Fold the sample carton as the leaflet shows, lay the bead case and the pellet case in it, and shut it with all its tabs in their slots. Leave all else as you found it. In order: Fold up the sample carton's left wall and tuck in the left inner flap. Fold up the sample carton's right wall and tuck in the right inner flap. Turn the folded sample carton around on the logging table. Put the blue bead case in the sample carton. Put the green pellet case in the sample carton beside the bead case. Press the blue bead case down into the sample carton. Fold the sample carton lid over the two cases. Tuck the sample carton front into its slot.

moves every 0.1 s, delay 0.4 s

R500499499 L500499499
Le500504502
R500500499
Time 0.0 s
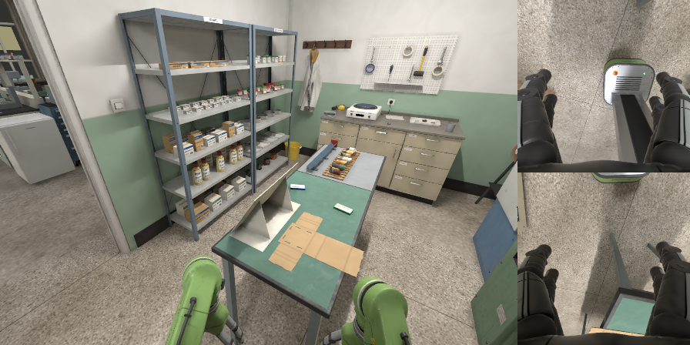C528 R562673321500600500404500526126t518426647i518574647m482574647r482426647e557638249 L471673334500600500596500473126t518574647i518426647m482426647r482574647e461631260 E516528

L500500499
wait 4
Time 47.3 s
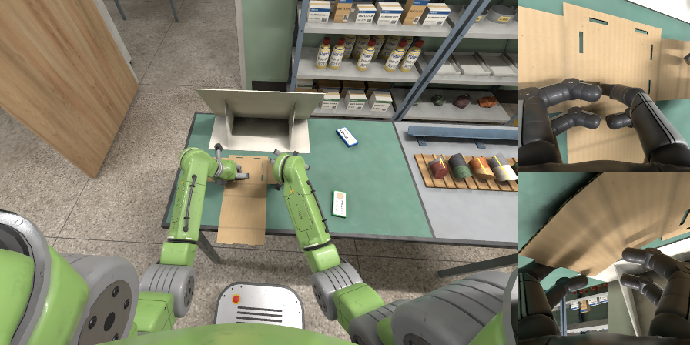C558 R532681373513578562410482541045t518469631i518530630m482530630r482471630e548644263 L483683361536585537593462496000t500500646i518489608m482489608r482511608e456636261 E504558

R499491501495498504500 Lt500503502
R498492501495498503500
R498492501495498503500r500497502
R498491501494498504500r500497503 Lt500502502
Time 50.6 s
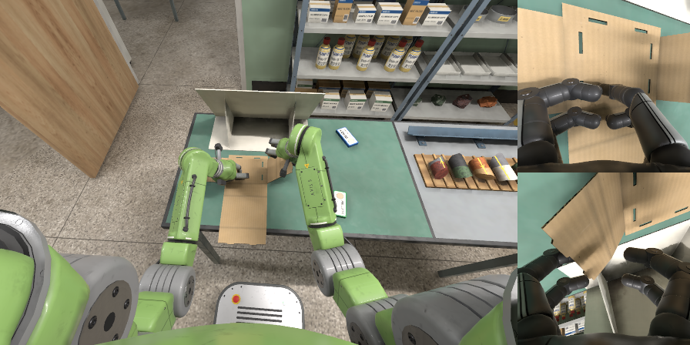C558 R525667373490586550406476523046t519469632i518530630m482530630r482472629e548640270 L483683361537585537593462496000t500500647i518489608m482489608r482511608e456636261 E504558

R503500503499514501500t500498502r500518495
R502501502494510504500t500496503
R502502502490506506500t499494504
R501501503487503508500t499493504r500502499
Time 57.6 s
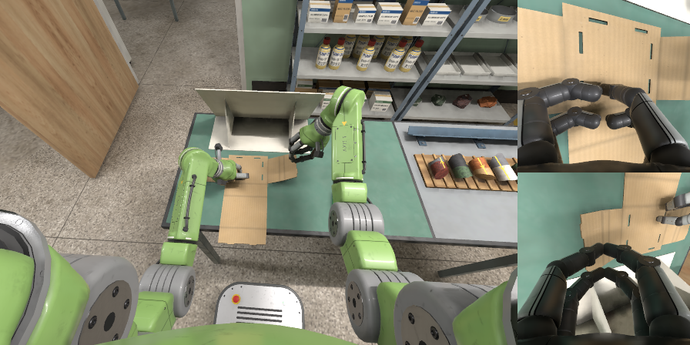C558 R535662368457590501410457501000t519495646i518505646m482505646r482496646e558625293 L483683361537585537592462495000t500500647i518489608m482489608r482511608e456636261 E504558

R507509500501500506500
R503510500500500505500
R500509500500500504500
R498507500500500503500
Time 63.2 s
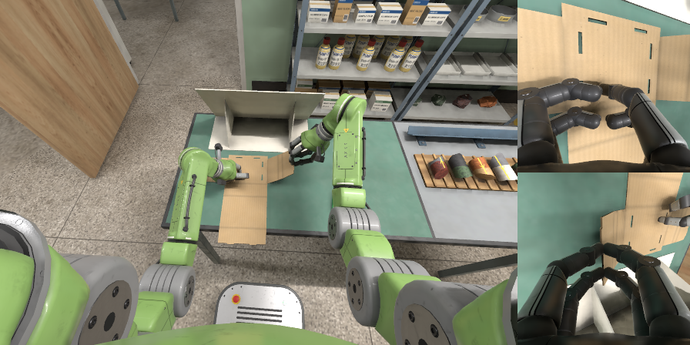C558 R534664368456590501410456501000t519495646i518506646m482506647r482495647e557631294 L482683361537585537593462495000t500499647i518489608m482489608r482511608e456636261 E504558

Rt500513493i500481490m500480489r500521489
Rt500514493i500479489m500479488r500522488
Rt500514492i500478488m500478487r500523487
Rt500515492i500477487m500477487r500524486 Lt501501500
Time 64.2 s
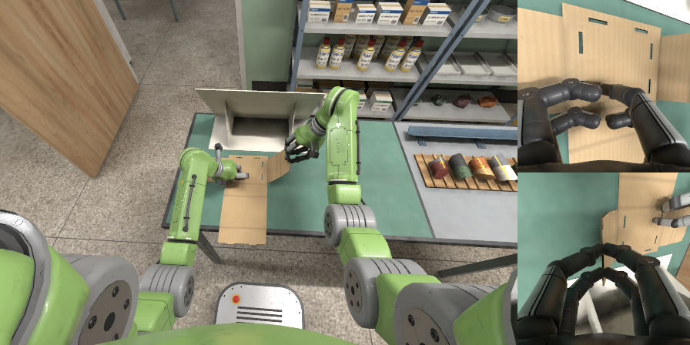C558 R531661368459591500409459501000t519495646i518505646m482505646r482495647e555629295 L483683361537585537593462495000t501500646i518489608m482489608r482511608e456636261 E504558

R485492500500500494500t500521488i500470481
R482492500500500494500t500521487i500469480m500468479r500533478
R482493500499500494500t500522486i500468478m500468478r500534477
R482495501499500494500t500523486i500467478m500467477r500534476
R482496501499500494500t500523485i500466476m500466476r500535475
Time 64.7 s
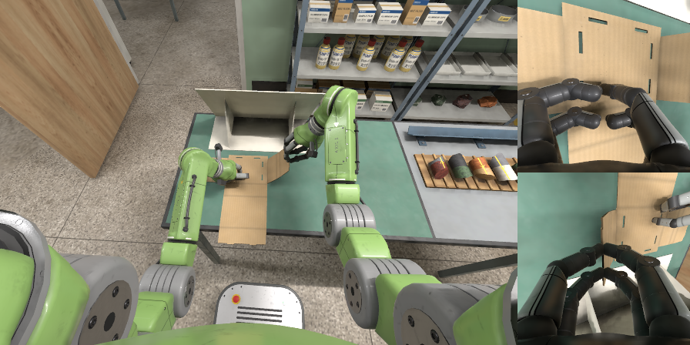C558 R528660368463593501407463501000t518495646i518505646m482505646r482495647e552628295 L482683361537585537593462496000t501500646i518489608m482489608r482511608e456636261 E504558

R482496500500500494500t500524485i500465475m500465475r500536474
R482497500500500494500t500525484i500464474m500464474r500537473
R483498500500500494500m500463474 Lt500500501
R482499500499500494500
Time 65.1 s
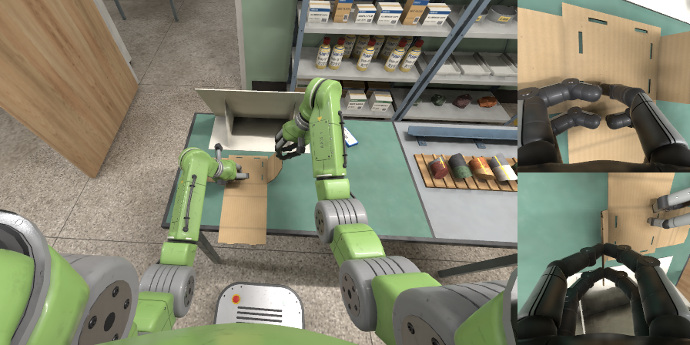C558 R521656368471596500404471502000t519496646i518505646m482505646r482496646e547625297 L483683361537585537593462496000t500500647i518489608m482489608r482511608e456636261 E504558

R481500500499500494500m500463473
R482502500500500494500e486491502 Le500503499
R483503500500500494500
R483504500500500494500
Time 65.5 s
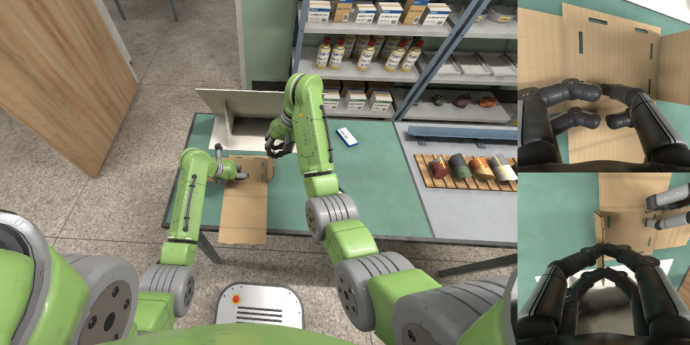C558 R515655368480598501402480502000t519496646i518505646m482505646r482496646e542622299 L483683361537585537593462495000t500500647i518489608m482489608r482511608e456636261 E504558

R483505500500500494500t500521487i500468479m500468479r500533478 Lt500499500
R482505500500500494500t500517490i500474484m500473484r500527483
R484506501500500494500t500513493i500479489m500479489r500522488
R485506501500500494500t500510496i500485493m500486493r500515493
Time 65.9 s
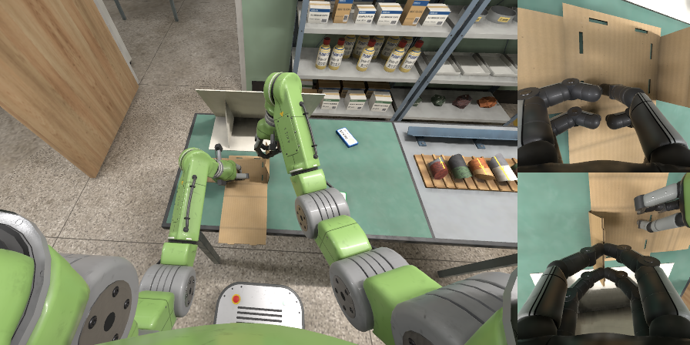C558 R507656368489599500401489502000t519496646i518505646m482505646r482496646e536620299 L483684361537585537592462495000t500500647i518489608m482489608r482511608e456637261 E504558

R486507501500500494500t500508496
R488507501500500496500t499506497i500489495m500489495r500511495
R494504500500500498500t499507497i500488494m500487494r500513494
Rt500508496i500487493m500486493r500514493
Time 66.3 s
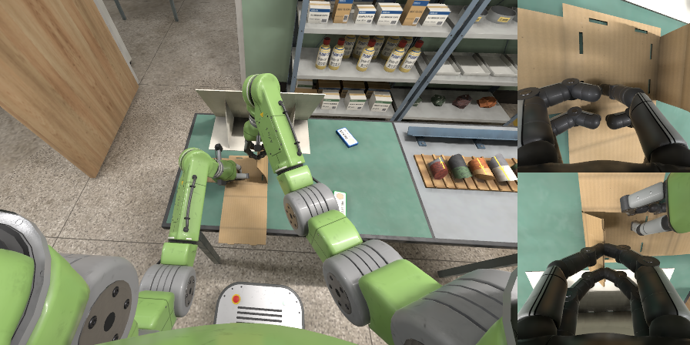C558 R500658368498600500400498502000t519497645i518504646m482504646r482497646e530617301 L483684361537585537592462495000t500500647i518489608m482489608r482511608e456637261 E504558

R502501500t500509495i500485492m500484492r500515492
Rt500510495i500484492m500483491r500517491
Rt500511495i500483491m500482491r500518491
Rt500511494i500482490m500481490r500519490
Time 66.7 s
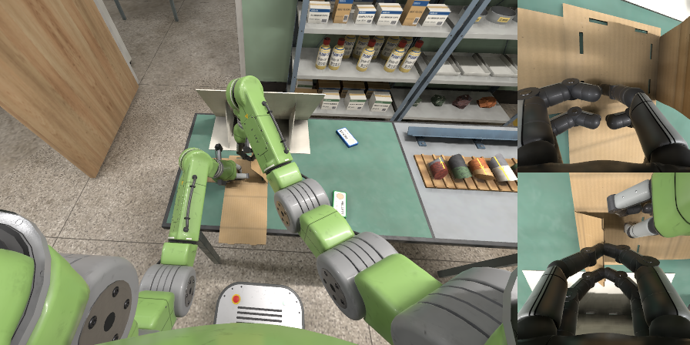C558 R496660368504600500400504502000t518496646i518504646m482505646r482497646e527616301 L483684361537585537592462495000t500500647i518489608m482489608r482511608e456637261 E504558

Rt500512494i500480489m500479489r500520489
Rt500513493i500479488m500478488r500521488
Ri500478487m500477487r500522487
Rt500514492i500477487m500476486r500523486
Rt500515491i500476485m500475485r500525485
Rt500516491i500475485m500474484r500526484
Rt500516490i500474483m500473483r500527483
R501503500500499499500t500517490i500473483m500472482r500528482
R502504500t500518489i500472482m500471481r500529481 Lt501498499
R503506500499500499500t500518489i500470481m500470480r500530480
R504507500499500498500t500519488i500469479m500469479r500531479
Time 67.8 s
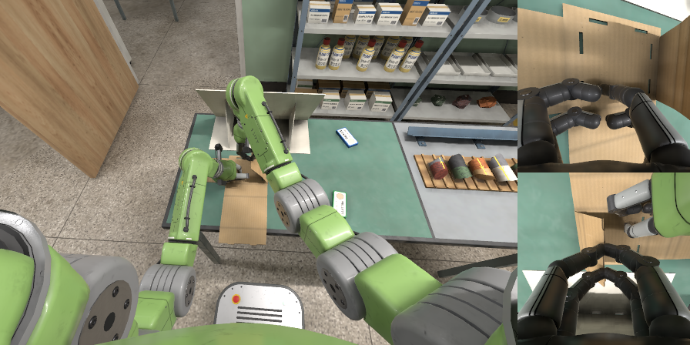C558 R496660368504600500400504502000t518498645i518504646m482504646r482497646e527616301 L483684361537585537592462495000t500500647i518489608m482489608r482511608e456637261 E504558

R505509499i500468478m500468478r500532478
R505509499500500498500t500520487i500467477m500467477r500532477
R505509499500500498500t500521487i500466476m500466476r500533476
R504508499499499497500t500521486i500465475m500465474r500534475 Lt500497500
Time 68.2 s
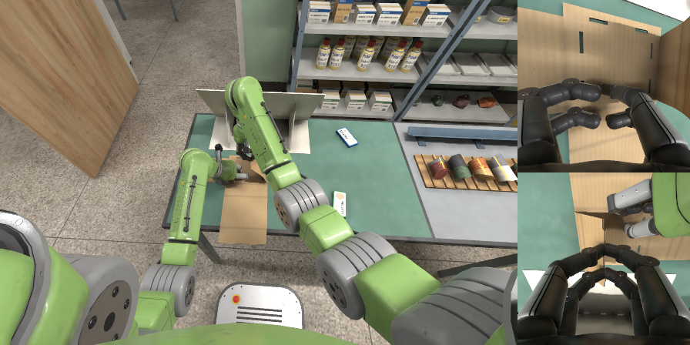C558 R496661369506600500400506502000t518498645i518505646m482504646r482497645e526616302 L483684361537585537592462495000t501501647i518489608m482489608r482511608e457637261 E504558

R503508499t500522485i500464474m500464473r500535474
R503507499500499498500 Lt500497500
R504507499500499498500
R504507499500499498500t500521486
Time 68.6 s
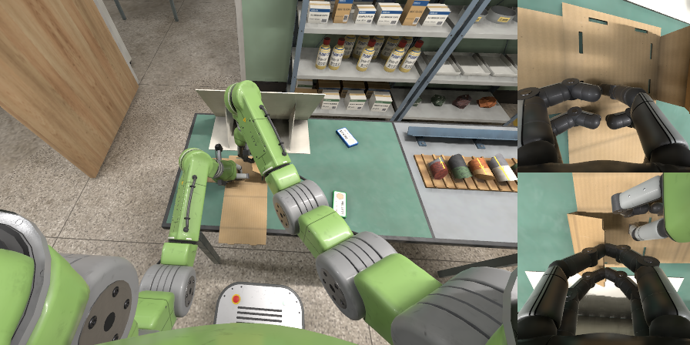C558 R498663368509600500400509502000t518499644i518505646m482504646r482498645e526617301 L483684361537585537592462495000t500500646i518489608m482489608r482511608e456637261 E504558

R503507499500499498500
R503506499500499498500
hold
hold
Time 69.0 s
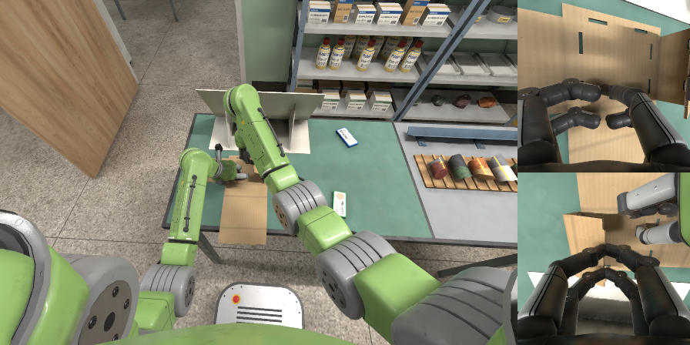C558 R499666368512599500401512502000t518499644i518505646m482505646r482498645e526618301 L483684361537585537592462495000t500500647i518489608m482489608r482511608e456637261 E504558

hold
hold
hold
hold
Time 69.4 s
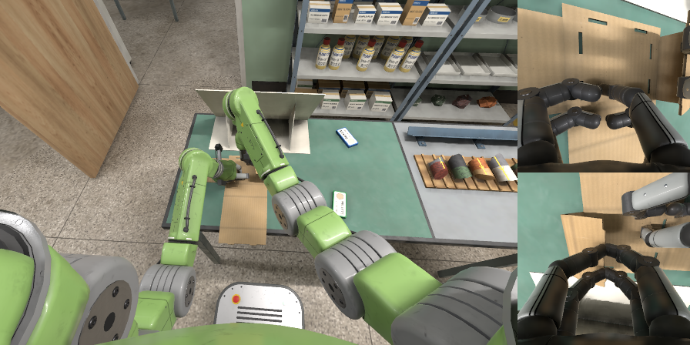C558 R500667368514599500401514502000t518499644i518505646m482505646r482498645e525618300 L483684361537585537592462495000t500500647i518489608m482489608r482511608e456637261 E504558

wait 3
R502501499
R504502499
R505502499
R505502499 Lt501498499
R506502499
R506502499i500464474r500535475
R507501499t500514491i500472482m500472482r500526483
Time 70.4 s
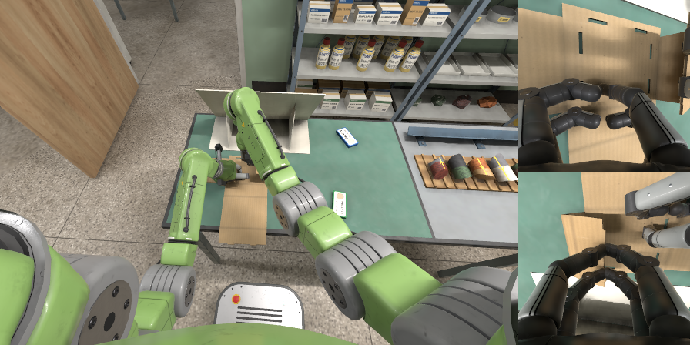C558 R501668368514599500401514502000t518499644i518505646m482505646r482498645e526618300 L483684361537585537592462495000t500500647i518489608m482489608r482511608e456637261 E504558

R508501499t500503498i500489494m500489494r500509495
R508501499500499501500t500488502i500507500m500508500r500490501
R507501499t500493502i500504500m500504500r500494501
R507501499500500501500t500490502i500510501m500509501r500487502
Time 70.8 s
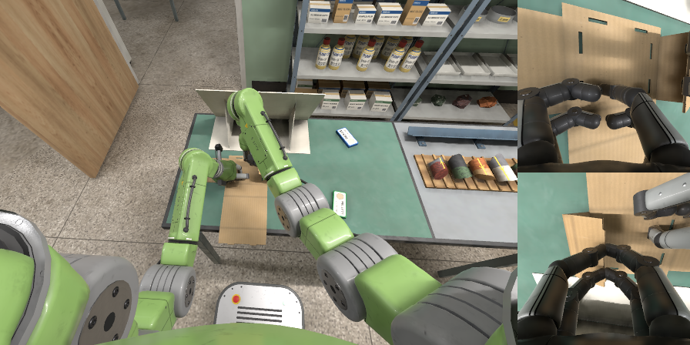C558 R503668368514599500401514502000t518499644i518505646m482505646r482498645e527619300 L483684361537585537592462495000t500500646i518489608m482489608r482511608e456637261 E504558

R506500499500500502500t500496501i500505501m500504501
R506500500t500492501i500509501m500509501r500483502 Lt501497500
R506501500500500501500t500498500i500503500m500503500r500489501
R506501500500500501500t500493500i500507500m500507500r500485501
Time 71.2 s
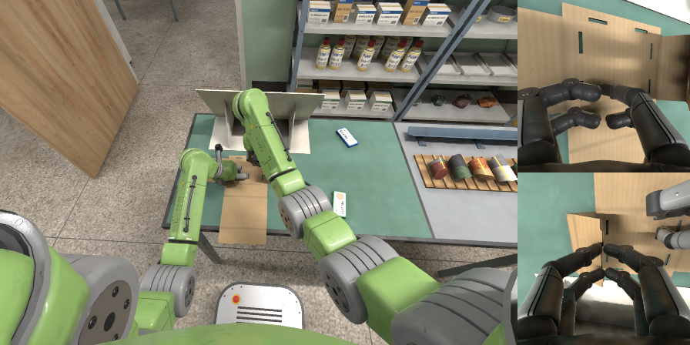C558 R506668368513599500401513502004t518490646i518509646m482509646r482493645e529620299 L483684361537585537592462495000t500500646i518489608m482489608r482511608e456637261 E504558

R506500500500500502500t500498499i500502500m500503500r500490501 Lt500497500
R506499500t500491499i500507500m500508500r500495500
R506499500500500501500t500495500i500503500m500504500r500503500
R506499500500500501500t500490500i500508500m500508500r500499500
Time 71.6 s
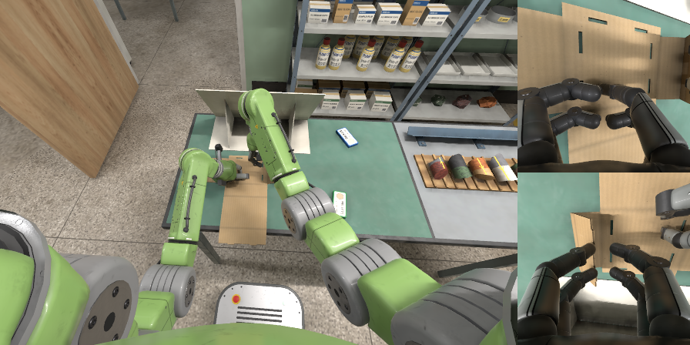C558 R508668368511599500401511502017t518483647i518516647m482516647r482479647e531622299 L483684361537585537592462495000t501500647i518489608m482489608r482511608e456637261 E504558

R506499500500500502500i500505500m500504500r500500499
R506500500t500492500i500509500m500509500r500494500
R506500500500500501500t500491500i500513500m500512500r500489500
R504500500t500488500i500517500m500516500r500484500
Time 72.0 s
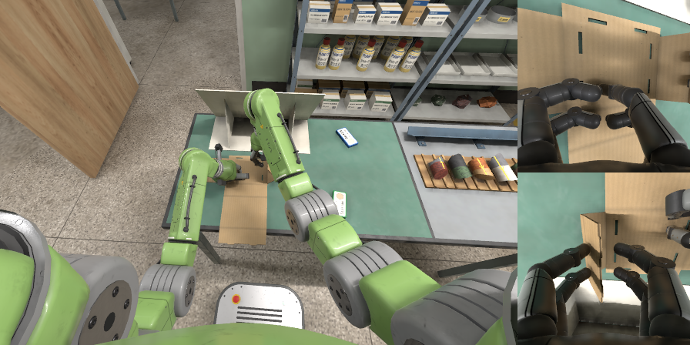C558 R511668368509600500400509502031t518475646i518522647m482522647r482475647e533622298 L483684361537585537592462495000t500499647i518489608m482489608r482511608e456637261 E504558

Rt500490500m500513500r500486500
Lt501498499
Rr500496500
hold
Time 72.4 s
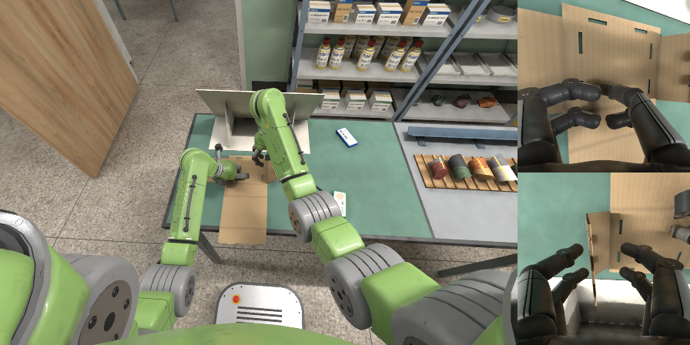C558 R513668368507600500400507502055t518463647i518535647m482534647r482466647e535623298 L483684361537585537592462495000t500499647i518489608m482489608r482511608e456637261 E504558

hold
Lt500498500
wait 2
R505491501500500505500
R510482502500500509500
R512477503500500511500
R513479503500500511500
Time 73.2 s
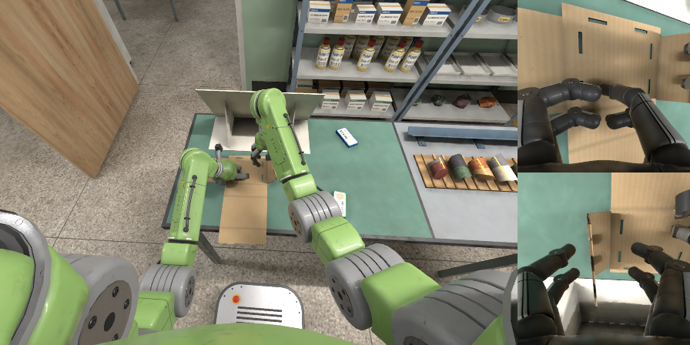C558 R513668368507600500400507502069t518457646i518542647m482542647r482457647e535623298 L483684361537585537592462495000t500500647i518489608m482489608r482511608e456637261 E504558

R517485504500500512500
R520494504500500513500 Lt501499500
R523501503500500512500
R523505502500500509500
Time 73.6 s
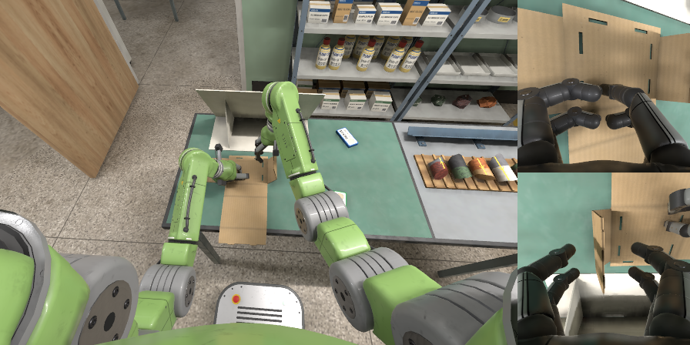C558 R516660369494600500400494502069t518457646i518542647m482542647r482457647e540622298 L483684361537585537592462495000t500500647i518489608m482489608r482511608e456637261 E504558

R515504501500500505500
hold
hold
hold
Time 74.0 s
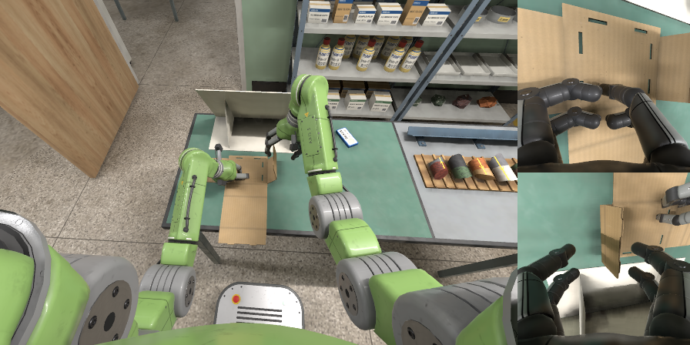C558 R525658370477597500403477502069t518457646i518542647m482542647r482457647e549624298 L483684361537585537592462495000t500500647i518489608m482489608r482511608e456637261 E504558

hold
R499502500
R498503500
R497504500 Lt500499500
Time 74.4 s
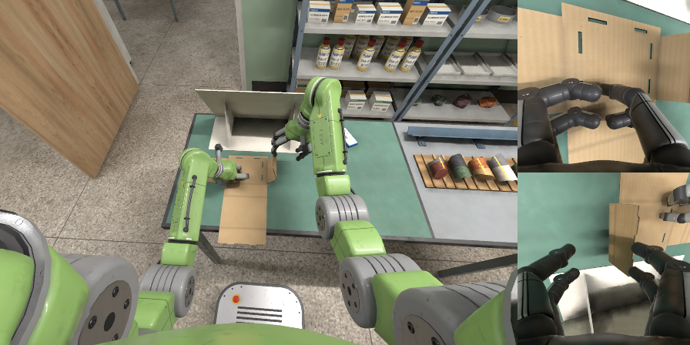C558 R527659371474597500403474502069t518457646i518542647m482542647r482457647e549624298 L483684361537585537592462495000t500500647i518489608m482489608r482511608e456637261 E504558

R496503500
R493502500500500499500
R490501500
R488502500500500498500
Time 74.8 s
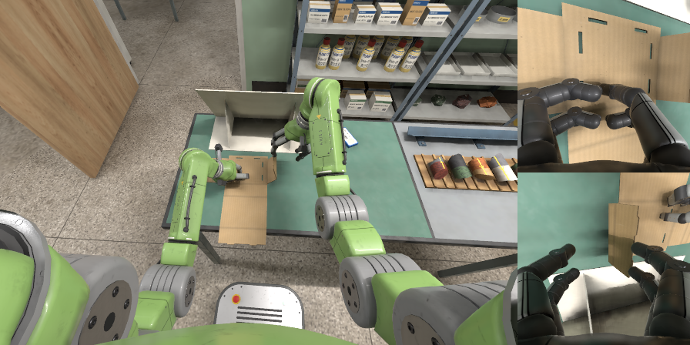C558 R526660371474597500403474501069t518457646i518542647m482542647r482457647e549625298 L483684361537585537592462495000t500500647i518489608m482489608r482511608e456637261 E504558

R488502500500500498500
R489503500500500498500
R489504500500500498500
R489505500500500498500
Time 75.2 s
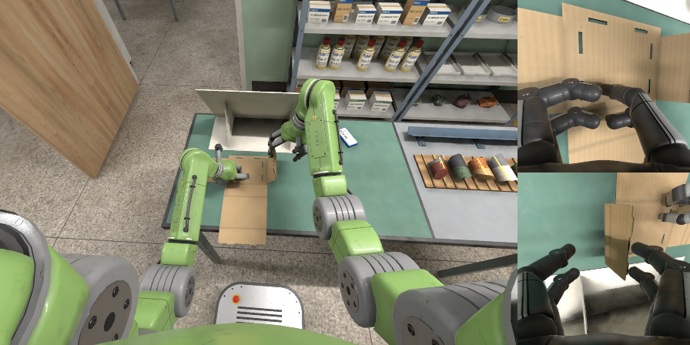C558 R523661371475597500403475502069t518457646i518542647m482542647r482457647e547625298 L483684361537585537592462495000t500500646i518489608m482489608r482511608e456637261 E504558

R490505500500500498500
R491506500500500498500
R491507500500500497500
R491508500500500497500
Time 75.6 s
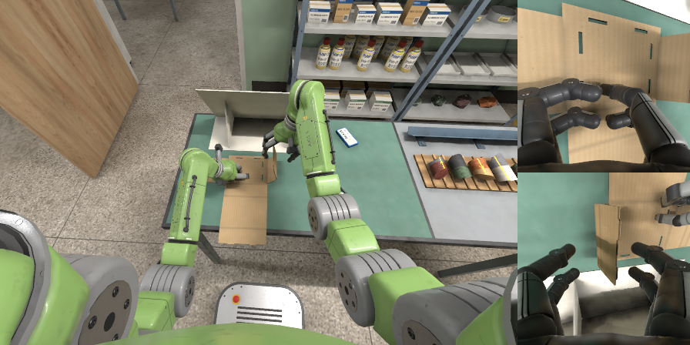C558 R518662371478598500402478501069t518457646i518542647m482542647r482457647e544625298 L483684361537585537592462495000t500500646i518489608m482489608r482511608e456637261 E504558

R491508500500500498500
R492509500500500498500
R493510500500500497500
R494511500500500497500 Lt500498500
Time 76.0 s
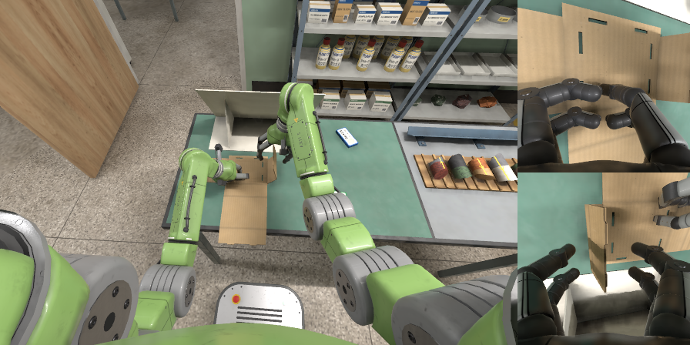C558 R515665371482598500402482501069t518457646i518542647m482542647r482457647e542625299 L483684361537585537592462495000t500500646i518489608m482489608r482511608e456637261 E504558

R494509500501500498500
hold
hold
R500500500
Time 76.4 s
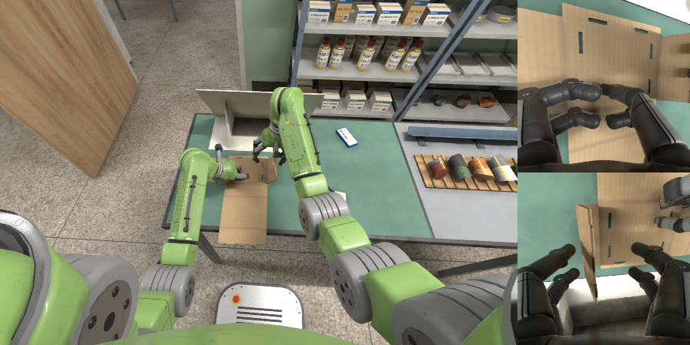C558 R511669371486599499401486501069t518457646i518542647m482542647r482457647e539625299 L483684361537585537592462495000t500500647i518489608m482489608r482511608e456637261 E504558

hold
hold
hold
Lt501499500
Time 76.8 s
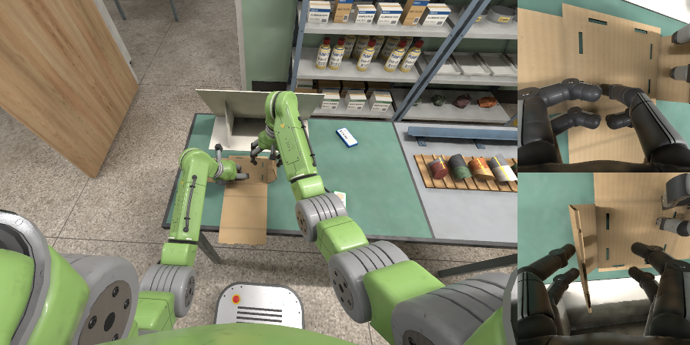C558 R510671371487599500401487501069t518457646i518542647m482542647r482457647e539626298 L483684361537585537592462495000t500500647i518489608m482489608r482511608e456637261 E504558

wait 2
R503494500500500498500t500505500i500496500m500496500r500505500
R506487500500500497500t500511499i500484498m500484498r500516498
R507483500500500497500t500523496i500468493m500468493r500532493
R507483500499500497500t500501500i500499500m500499500r500501500
R506485499t500500501i500504501m500504501r500497501
R505486499500500498500t500500502i500506503m500506503r500495503
R504488499500500498500t500505501i500497501m500496501r500503501
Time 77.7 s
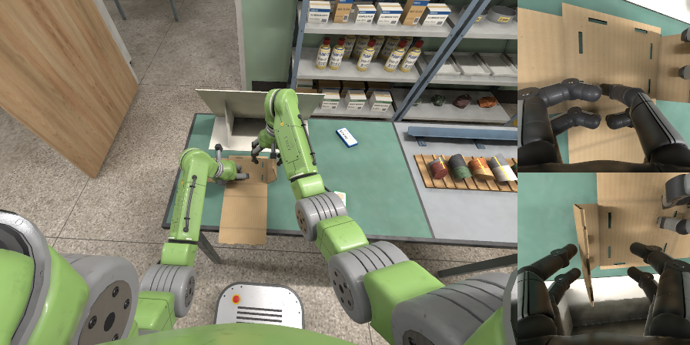C558 R512668371490600501401490501054t518465646i518534646m482534646r482466646e539624299 L483684361537585537592462495000t500500647i518489608m482489608r482511608e456637261 E504558

R502490500499500498500t500510500i500493500m500493500r500506500
R501491501499500498500t500510500i500490500m500489500r500510500
R501490501500500498500t500505499i500493499m500493499r500507499
R502493500t500513496i500480494m500480493r500520494
